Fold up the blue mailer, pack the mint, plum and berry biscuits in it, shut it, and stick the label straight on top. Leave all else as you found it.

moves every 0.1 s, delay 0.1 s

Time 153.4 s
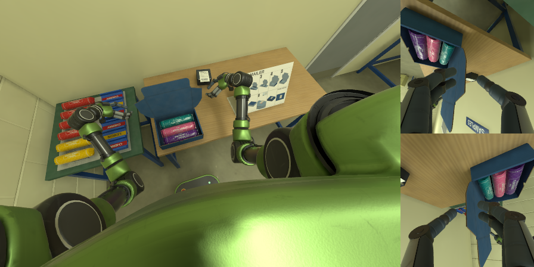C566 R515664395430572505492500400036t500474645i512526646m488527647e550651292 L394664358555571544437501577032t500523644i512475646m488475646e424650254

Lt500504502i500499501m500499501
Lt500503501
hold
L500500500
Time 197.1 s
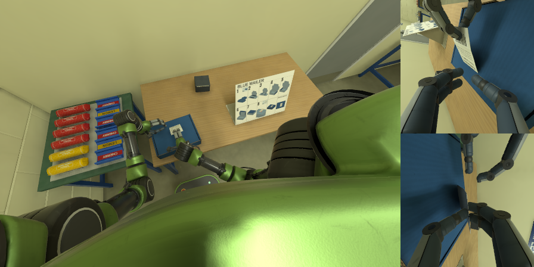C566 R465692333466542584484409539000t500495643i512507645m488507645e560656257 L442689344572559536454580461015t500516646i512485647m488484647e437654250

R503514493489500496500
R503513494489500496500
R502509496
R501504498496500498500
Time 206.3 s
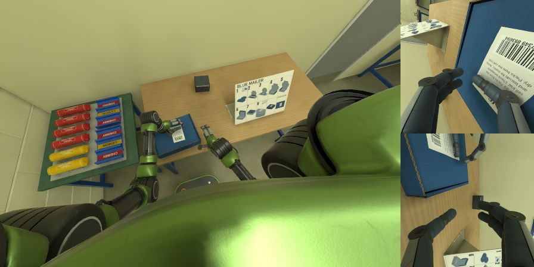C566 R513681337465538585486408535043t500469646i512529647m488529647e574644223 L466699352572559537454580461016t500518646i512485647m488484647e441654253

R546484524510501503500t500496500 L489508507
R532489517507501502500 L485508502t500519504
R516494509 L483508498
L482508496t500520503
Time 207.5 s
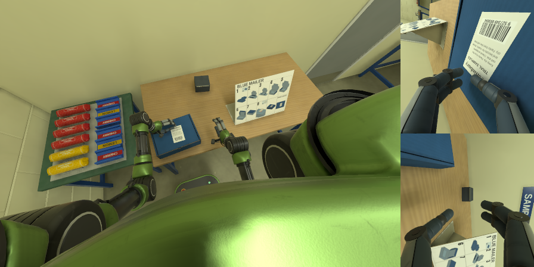C566 R524678342465531588489405529050t500466646i512533647m488533647e559642213 L454699350572558537455581462013t500515645i512485647m488484647e439654252

Lt500523504
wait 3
R498500500
Lt500524503
R498500499
hold
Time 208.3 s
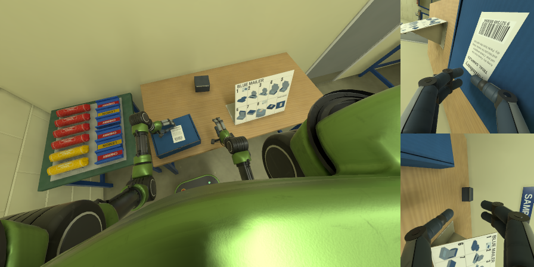C566 R523678342465531588489405529050t500466646i512533647m488533647e559642214 L454699350572558537455581462014t500515645i512485647m488484647e438654252

hold
Lt500524504
hold
L497506494
L499506488
L501506481
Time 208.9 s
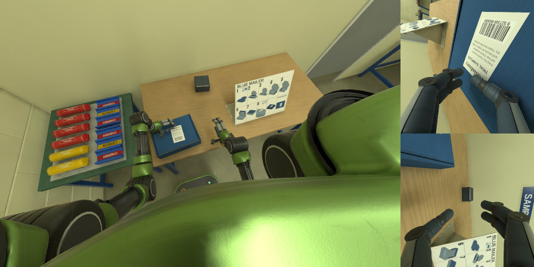C566 R523678342465531588489405529050t500466646i512533647m488533647e560642213 L453699349572558538455581462015t500516645i512485647m488484647e439654250

R499500500 L504507476
L506507474
L508507473
L509507474
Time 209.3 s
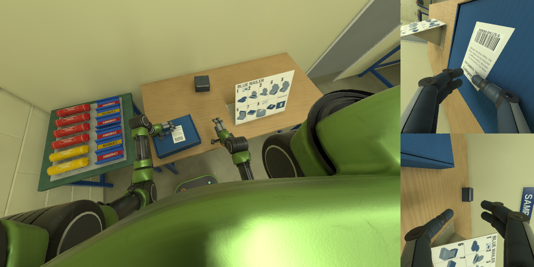C566 R523678342465531588488405529050t500466646i512533647m488533647e560642213 L455699343572558538454581462015t500517645i512485647m488484647e441655243

L509507474
L509507474
L509507473t500521505
L509507473
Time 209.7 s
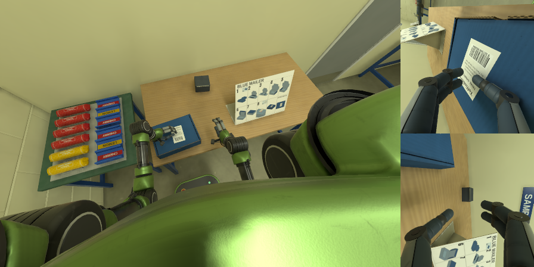C566 R523678342465531588488405529050t500466646i512533647m488533647e560642213 L457699336572558538454581462016t500518645i512485647m488484647e442656236

L509507473
L511507476
L514507481t500520504
L517507488
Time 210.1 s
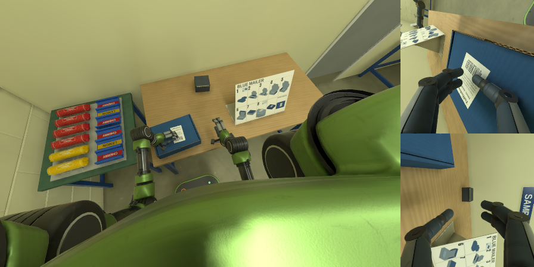C566 R523678342465531588488405529050t500466646i512533647m488533647e560642214 L460699329572558538454581462016t500518646i512485647m488484647e444656229

L521506496
L524507501t500519503
L526507505t500518503
L525507507
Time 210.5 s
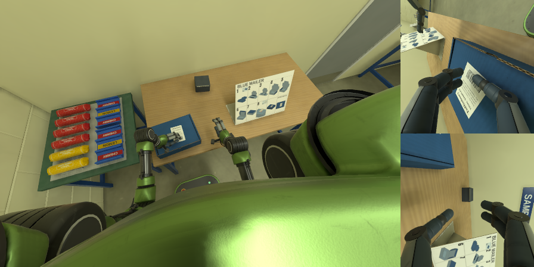C566 R524678342465531588488405528050t500466646i512533647m488533647e560642214 L467699328571559538454580462016t500518646i512485647m488484647e444656228

L525507508t500517503
L519507512
L511506516t500517503
L502506521t500516503
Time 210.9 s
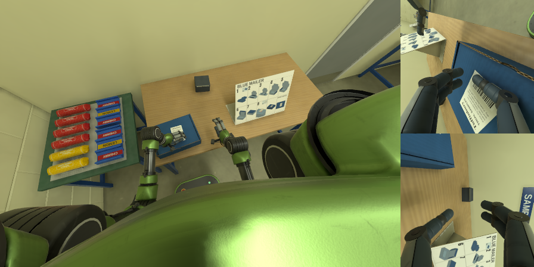C566 R524678342465531588488405528050t500466646i512533647m488533647e560642214 L473699331572559537454580461016t500518646i512485647m488484647e444656232

L497506523
L494506525
L492506525t500516503
L490506524
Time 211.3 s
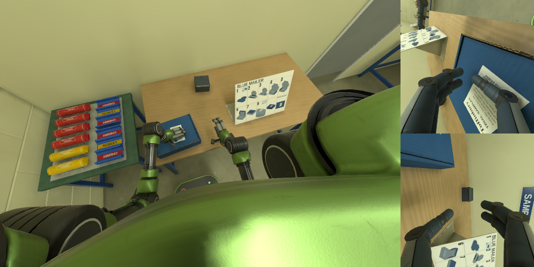C566 R523678342465531588489405528050t500466646i512533647m488533647e560642214 L472699338572559537455580461016t500517646i512485647m488484647e443656239

L489506523t500516503
L487506518t500516503
L483506509
L481506500
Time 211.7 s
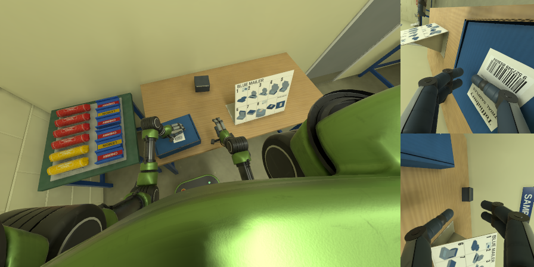C566 R523678342465531588489405528050t500466646i512533647m488533647e560642214 L468699344572558537455581462015t500516645i512485647m488484647e442655245

L482506491
L488506485t500516504
L495506480
L502505476
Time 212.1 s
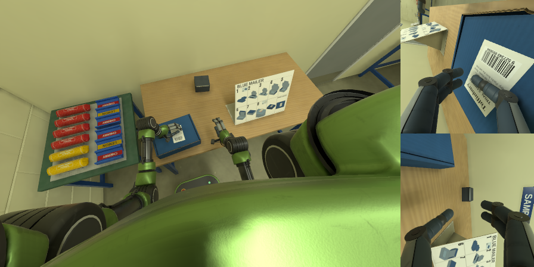C566 R523678342465531588489405529050t500466646i512533647m488533647e560642213 L464699342572558538455581462014t500516645i512485647m488484647e442656241

L506505474
L508505474
L508505474
L507505478
